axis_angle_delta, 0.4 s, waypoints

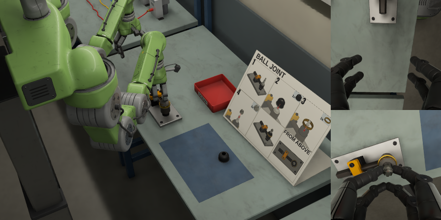R 410 213 109, -1 0 -100, -26 -97 1, 11, tips 19 -9 145, 18 17 147, -18 5 145, -18 -5 145. L 412 471 180, 0 -1 -100, -100 0 0, 90, tips 18 53 146, 18 -53 146, -18 -53 146, -18 53 146. Base. Camera -70 -1061 1260, 27 69 -67, 90 -43 -8

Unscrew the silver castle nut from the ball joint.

right position: 0.2 -0.1 0.2; rotation: 0.02 0.01 1.00 10.3; gripper: 0.0; thumb: 0.0 2.2 -1.3; index: 0.0 -3.6 -2.0; middle: 0.0 -3.0 -2.0; ring: 0.0 3.0 -2.1
left position: 0.1 0.1 0.0; gripper: 8.9; index: 0.0 0.0 0.0; middle: 0.0 0.0 0.0; ring: 0.0 0.0 0.0
base: 0.0 0.0 0.0
